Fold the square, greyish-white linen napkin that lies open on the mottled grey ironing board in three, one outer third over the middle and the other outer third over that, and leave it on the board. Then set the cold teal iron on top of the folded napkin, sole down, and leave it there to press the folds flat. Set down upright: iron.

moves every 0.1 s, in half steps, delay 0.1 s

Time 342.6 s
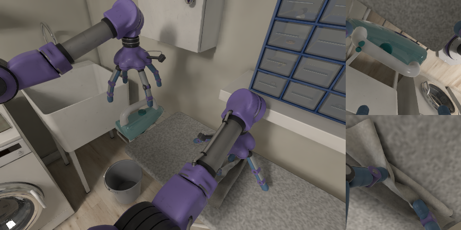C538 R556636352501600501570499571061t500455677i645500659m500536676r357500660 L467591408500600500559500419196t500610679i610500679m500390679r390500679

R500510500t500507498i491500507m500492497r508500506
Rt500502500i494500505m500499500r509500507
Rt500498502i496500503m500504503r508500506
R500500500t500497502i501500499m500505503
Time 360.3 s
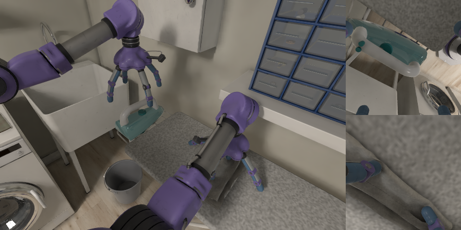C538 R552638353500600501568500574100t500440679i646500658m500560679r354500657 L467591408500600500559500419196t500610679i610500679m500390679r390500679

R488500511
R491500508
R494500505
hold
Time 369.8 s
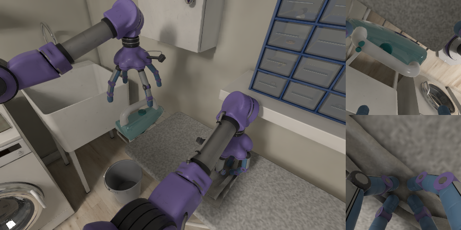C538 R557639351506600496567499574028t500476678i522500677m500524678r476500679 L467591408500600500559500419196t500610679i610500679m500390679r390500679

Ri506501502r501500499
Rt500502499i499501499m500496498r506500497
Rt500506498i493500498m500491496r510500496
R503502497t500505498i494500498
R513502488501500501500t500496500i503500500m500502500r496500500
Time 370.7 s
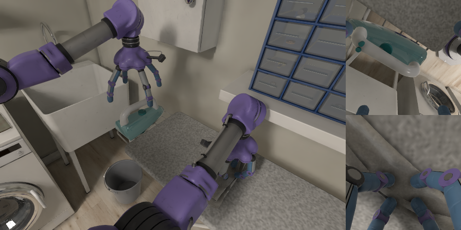C538 R560639349504600497567499574054t500463678i533500677m500536679r465500678 L467591408500600500559500419196t500610679i610500679m500390679r390500679

Rt500492501i513501502m500504500r494500501
Ri512501503r498500500
Rt500498500i506501502m500499500r502500500
Rt500505499i496500500m500492498r508500498
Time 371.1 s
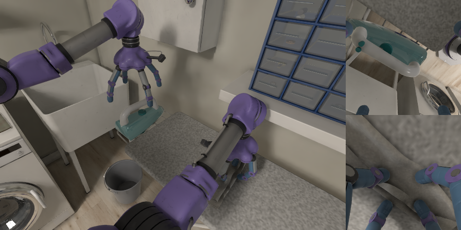C538 R560639349504600497567499574063t500457679i539500677m500539679r460500679 L467591408500600500559500419196t500610679i610500679m500390679r390500679

Rt500511496i488500496m500484494r515500494
Rt500515494i482500493m500479491r520500491
Rt500510497i487500495m500487495r513500495
Rt500502500i498500500m500498500r501500500
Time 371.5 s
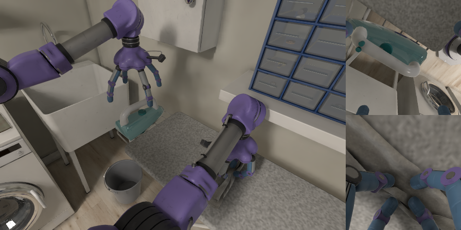C538 R559639349504600497567500574029t500471674i524500672m500520671r479500671 L467591408500600500559500419196t500610679i610500679m500390679r390500679

Rt500497503i505500504m500506504r494500504
Rt500496503i507500505m500507505r493500505
Rt500496503i506500504m500506504r494500504
Rm500504502
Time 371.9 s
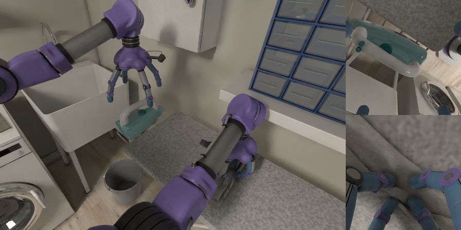C538 R559639349504600497567499574039t500468677i529500676m500526676r472500676 L467591408500600500559500419196t500610679i610500679m500390679r390500679

Rm500503501r497500501
Rt500499501m500502501
R509502492501500501500t500496501i506501502m500505501r496500501
R522502480t500486502i517501503m500516502r485500502
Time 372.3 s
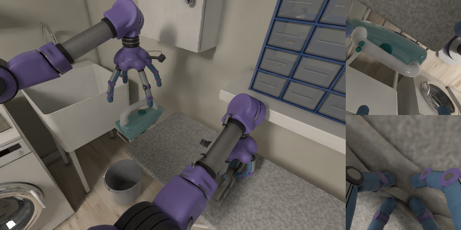C538 R559639349504600497567499574041t500467677i529499676m500529677r470500677 L467591408500600500559500419196t500610679i610500679m500390679r390500679

R523502478501500501500t500476502i526501503m500527502r475500502
R513504485t500478501i524501501m500526501r475500501
Rt500486499i521501500
Rt500492499i519500500m499511499
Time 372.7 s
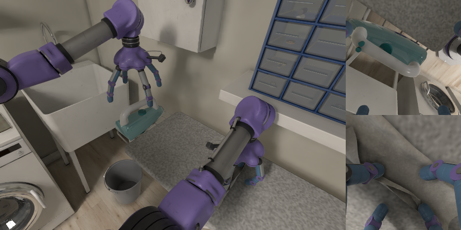C538 R563639345503600498567499574095t500442679i552500678m500556679r443500679 L467591408500600500559500419196t500610679i610500679m500390679r390500679

Ri516500501m499507500
Rt500500501i513500501m500502500
Rt500500501i508500501r502500499
Rt500504499i495500500m500493499r508500498
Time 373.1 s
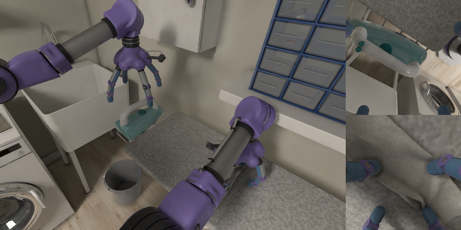C538 R563639345503600498567499574103t500439679i562500677m500562679r440500679 L467591408500600500559500419196t500610679i610500679m500390679r390500679

Rt500509498i486500499m500486498r514500497
Rt500510498i484500499m500485497r514500497
Rt500506499i490500500m500492499r508500499
Rt500503500
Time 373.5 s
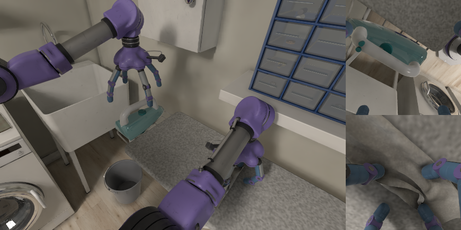C538 R563639346503600498567499574080t500448677i550500677m500548676r454500676 L467591408500600500559500419196t500610679i610500679m500390679r390500679

Rm500500501r500500502
Rt500500501i500500501m500501501r499500502
Ri501500501r498500501
Rm500501501
Rm500501501
R506504495t500499501i502500502m500502501r498500501
R518502484t500490501i511500502m500511501r488500501
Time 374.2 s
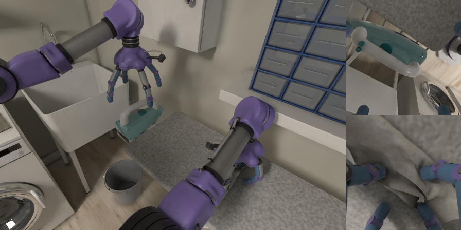C538 R563639345503600498567499574080t500449678i549500677m500549678r454500678 L467591408500600500559500419196t500610679i610500679m500390679r390500679

R523502478t500479501i522500502m500522501r475500502
R518504484t500477500i524500500m500526500r472500500
Rt500484500i520500500
Rt500491499i518500499
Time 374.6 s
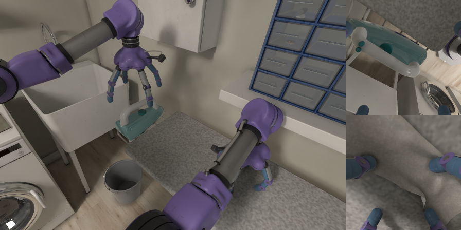C538 R566638342503600498567499574129t500425679i570500678m500574679r426500679 L467591408500600500559500419196t500610679i610500679m500390679r390500679

R500506500i515500500
Rt500499500i513500500
hold
hold
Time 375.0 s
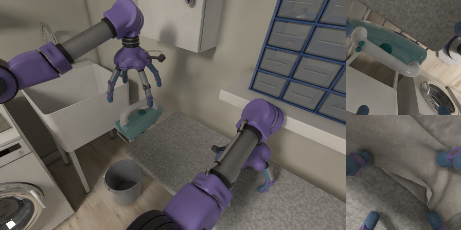C538 R567638342503600499567499574136t500421679i580500678m500577679r423500679 L467591408500600500559500419196t500610679i610500679m500390679r390500679

hold
Ri505500500
R500500500500500500500i504500501
R499500501497500497500
R496500501495500494500i502500501
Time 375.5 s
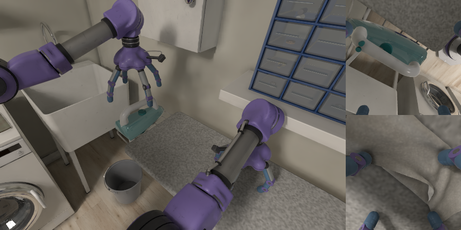C538 R567638342503600499567499574136t500422679i583500679m500577679r423500679 L467591408500600500559500419196t500610679i610500679m500390679r390500679

R494500503493500493500t500502500i499500500m500497500r503500500
R496502501493500493500t500505500i493500500m500492500r509500500
R497502503492500494500t500508500i489500500m500488500r512500500
R497500503492500494500
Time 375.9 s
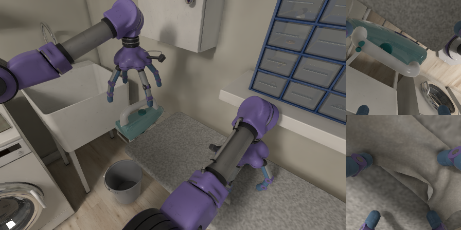C538 R566637343506600496567499574128t500425679i581500679m500573679r428500679 L467591408500600500559500419196t500610679i610500679m500390679r390500679

Rt500505500
R500502497496500496500t500504500i493500500m500497500r503500500 L500500500
R500504497
Rt500502500
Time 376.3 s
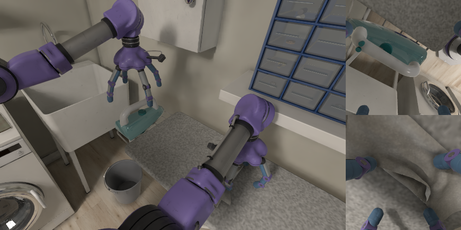C538 R566637343508599494567499574113t500432679i573501678m500565679r435500679 L467591408500600500559500419196t500610679i610500679m500390679r390500679

Rt500502500m500499500r501500500
R500496497
R500480497500500497500
R493460501504500499500m500499500r501500500
